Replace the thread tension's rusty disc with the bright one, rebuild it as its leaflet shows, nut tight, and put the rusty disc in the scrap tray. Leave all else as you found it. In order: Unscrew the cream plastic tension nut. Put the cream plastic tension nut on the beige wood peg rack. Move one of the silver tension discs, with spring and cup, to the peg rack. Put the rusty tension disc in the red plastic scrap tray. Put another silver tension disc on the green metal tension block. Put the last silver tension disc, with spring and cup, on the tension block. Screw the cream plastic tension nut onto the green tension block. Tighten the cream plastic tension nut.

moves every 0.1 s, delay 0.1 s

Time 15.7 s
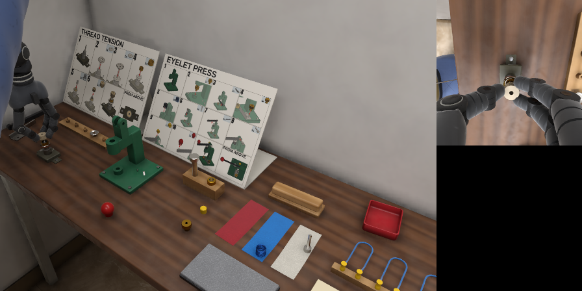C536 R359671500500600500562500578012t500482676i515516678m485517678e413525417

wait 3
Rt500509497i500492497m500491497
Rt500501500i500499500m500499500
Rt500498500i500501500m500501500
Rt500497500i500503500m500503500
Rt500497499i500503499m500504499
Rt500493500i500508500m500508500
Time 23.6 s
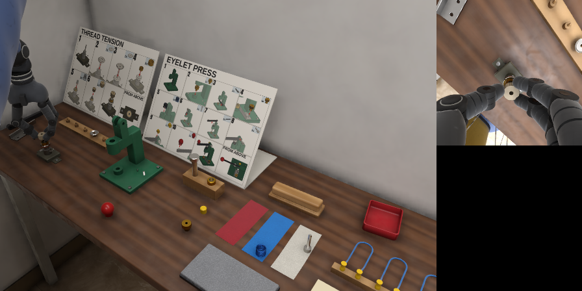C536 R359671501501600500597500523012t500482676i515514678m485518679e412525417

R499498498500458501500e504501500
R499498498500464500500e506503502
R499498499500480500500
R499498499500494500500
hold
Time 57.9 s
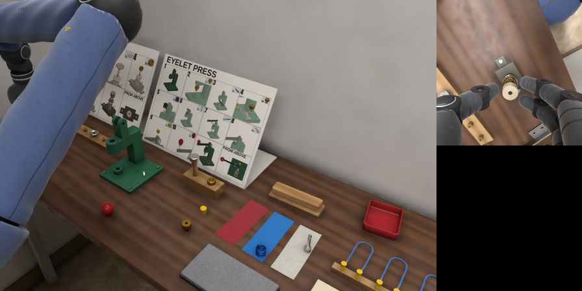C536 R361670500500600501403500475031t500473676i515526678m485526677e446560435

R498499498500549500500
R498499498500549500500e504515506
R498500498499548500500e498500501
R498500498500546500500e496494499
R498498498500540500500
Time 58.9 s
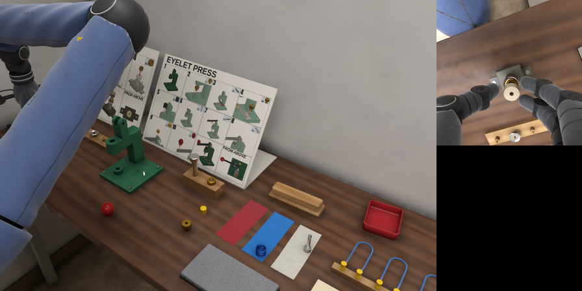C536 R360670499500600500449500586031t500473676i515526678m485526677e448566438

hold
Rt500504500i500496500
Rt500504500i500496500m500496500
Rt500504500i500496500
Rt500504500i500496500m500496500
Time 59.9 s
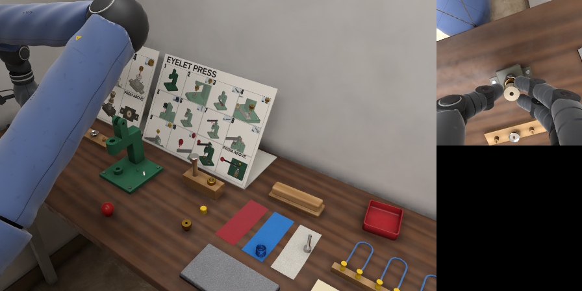C536 R360670499500600500446500584018t500480677i515516678m485523678e448565437

R501498500500463500500t500509497i500495498m500494498
R501499500500455500500t500511496i500493498m500492498
R500498501500452500500i500493498m500491497
R499498501500451500500t500510496i500494498
R499498502500450500500e491484494
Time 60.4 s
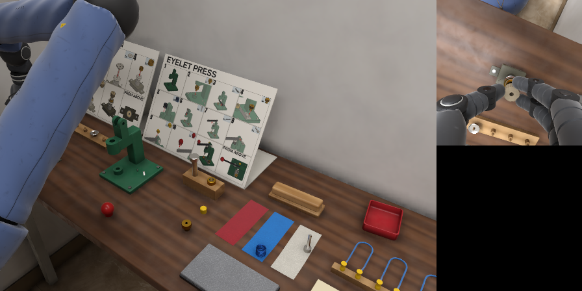C536 R361670499500600500403500525012t500482676i515513677m485521677e444557434

R498498502501450500500t500511496
R498498502501449500500i500496499
R497498502500449500500e488483492
R497497502500449500500
R497497501500449500500
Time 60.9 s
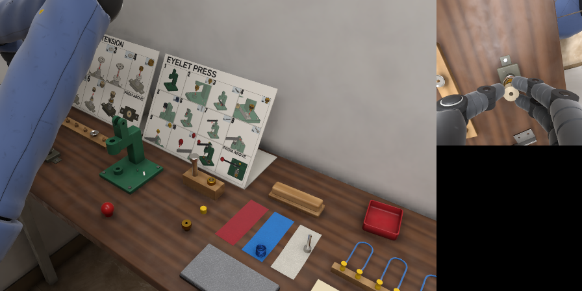C536 R361670500501600500422501437012t500482676i515513677m485520677e439548430

R496497501500448500500e486483492
R496497500500449500500
R496498500500449500500e484482491
R496498500500449501500
R497498499500448501500
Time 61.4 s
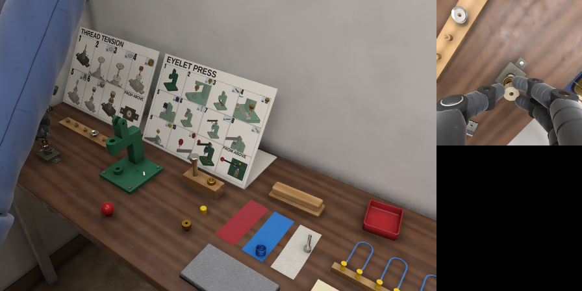C536 R361670501501600500506500400012t500482676i515513677m485520677e430538425

R497498498500447500500e482483490
R496498498500447500500
R497498497500447500500e479483489
R498499497500446501500
R498498497500446501500
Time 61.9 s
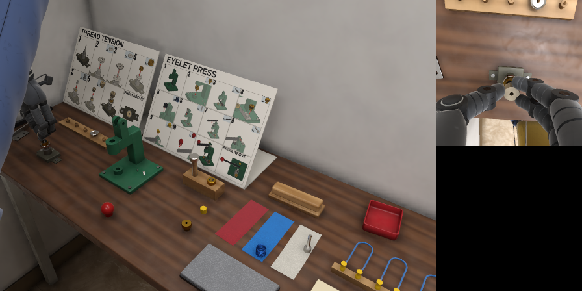C536 R360669501500600500586500449012t500483676i515513677m485521677e419529420

R499498497500447500500
R499499497500452500500e493496497
R499499498500455500500e502502501
R501499498499457500500e504502502
R501499498500457500500e502501501
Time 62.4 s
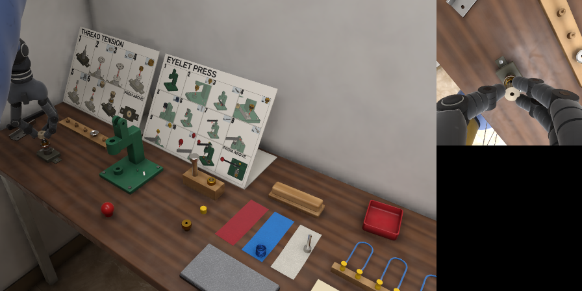C536 R359669501500600500593500536012t500483676i515513677m485521677e413524416

R500499499500462500500
R500499499500478500500
R500498499
Rt500509496i500495498m500492498
Rt500506498i500497499m500494499
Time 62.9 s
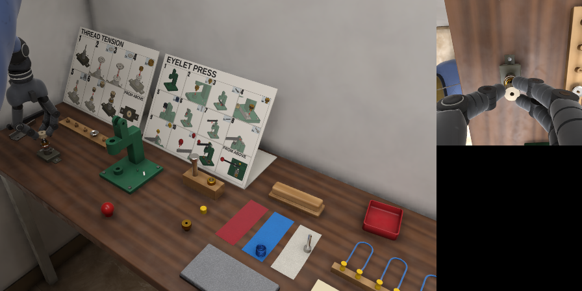C536 R359669500500600500569500572012t500483676i515514677m485521677e412523415

Rt500507497m500493498
hold
Rt500506498m500493498
hold
hold
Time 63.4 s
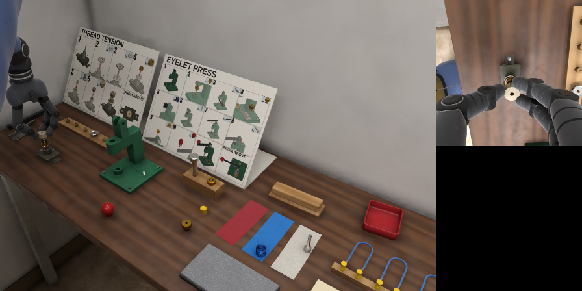C536 R359669500500600500569500572012t500483676i515514677m485521678e412523415

Rt500507497m500494498
R499497499
R499495499
R499494499
R499493499
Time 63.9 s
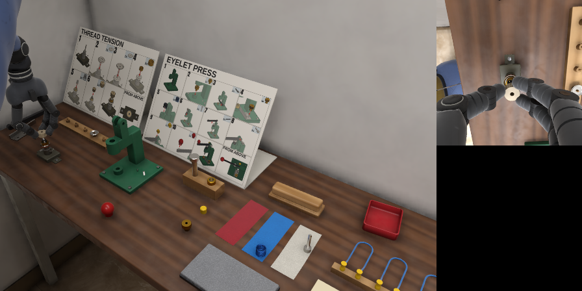C536 R359668500500600500569500572012t500483676i515514677m485521678e412523415

R500493500
R500494500
R500495499
R499495499
hold
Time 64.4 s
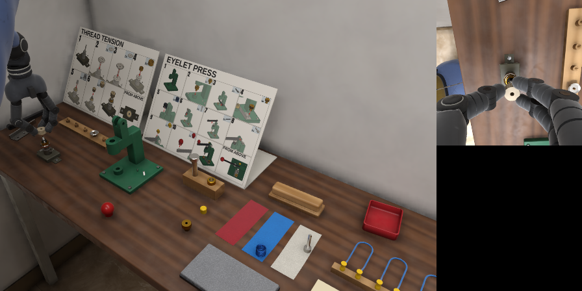C536 R359665500500600500569500572012t500483676i515514677m485521678e412521414

hold
hold
R501498506500501499500
R502498513499502499500e504511512
R503498519499502499500e509517517
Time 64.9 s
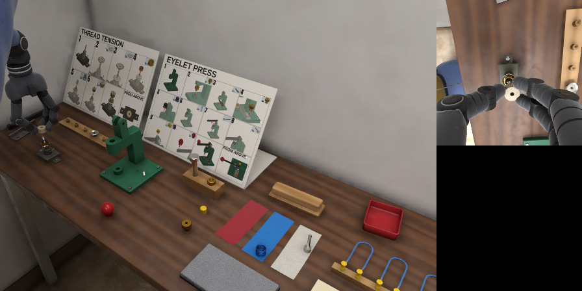C536 R360664502500600500570500571012t500483676i515514677m485521678e411521414

R505499522499503500500m500493497
R505499525500503499500t500506498m500493498e501516518
R506499527500504498500e502520521
R506501529499504499500m500493498e505526525
R507502531499504499500t500508497i500496498m500492497e506531527
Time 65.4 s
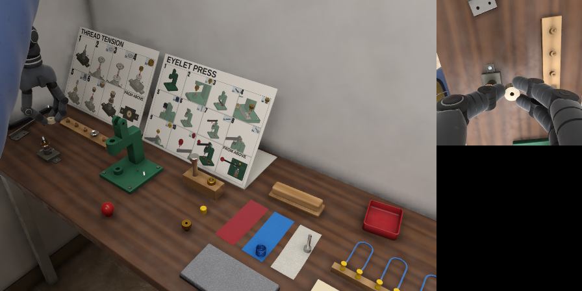C536 R363664515501600498574500567012t500483676i515514677m485521678e414530423

R508503531500504498500t500509496i500495497m500491497e501530526
R508504530500504498500t500510496i500494497e497529524
R507507529499504498500i500494498m500490497e496532525
R507510528499504498500e497535527
R505514526500504498500e496535526
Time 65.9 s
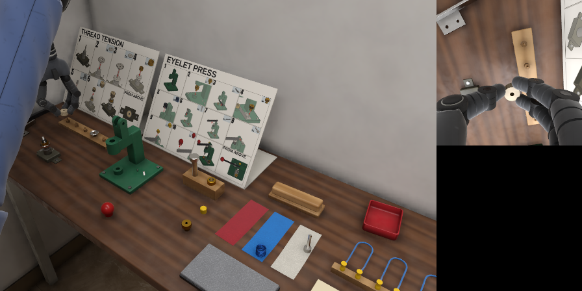C536 R368668531502600495579501561012t500483676i515513677m485521678e415546436

R504516522500504498500e496534522
R503518516500503498500e496532519
R503518511500503499500t500508497i500496498m500492497
R502518505500502499500t500507498i500497499m500493498
R501516501500502499500t500506498
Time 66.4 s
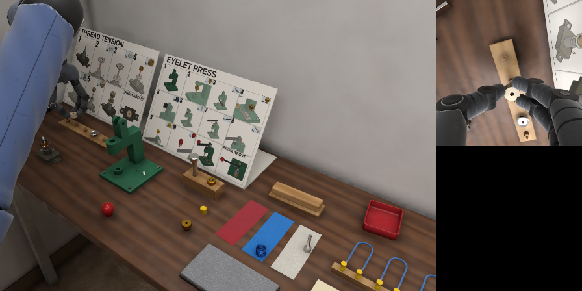C536 R370677541504600494583501556012t500483676i515513677m485521678e413562447

R500509500
hold
Rt500507498
Rt500509497i500495499m500492498
R500499499t500507498i500497499m500493498
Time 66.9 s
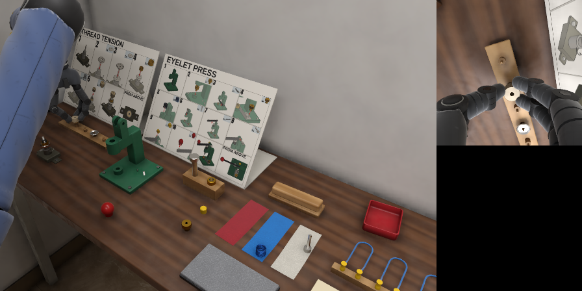C536 R370681542504600494584500555012t500483676i515513677m485521678e413565448

R500499497i500496499
R500498496t500508497i500495498m500491497
R500499496t500509496m500490497
Rt500507497i500497498m500493498
R499500498
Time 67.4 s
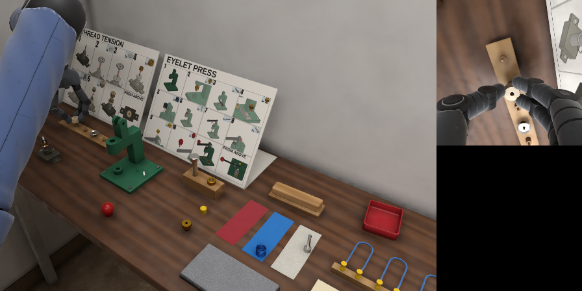C536 R370681541504600494584500555012t500483676i515513677m485521678e414564448

R499501499
R500502499
R500501499
R500500499
R500500499
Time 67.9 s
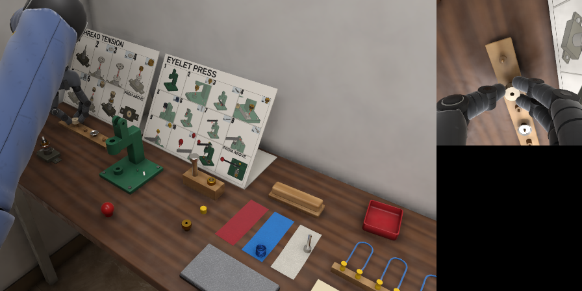C536 R370682541504600494584500555012t500483676i515514677m485521678e414565448

R500501499
R500501499
R500501499
R500499499t500508497i500495499m500491497
Rt500509497
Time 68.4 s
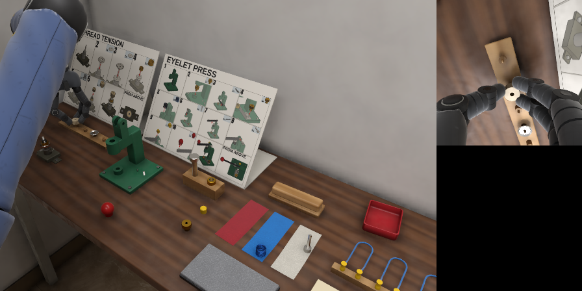C536 R370682541504600494584500555012t500483676i515513676m485521678e414565448

hold
hold
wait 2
R499499499t500508497i500496499m500492498
Rt500503499i500498499m500497499
Rt500499500i500501500m500501500
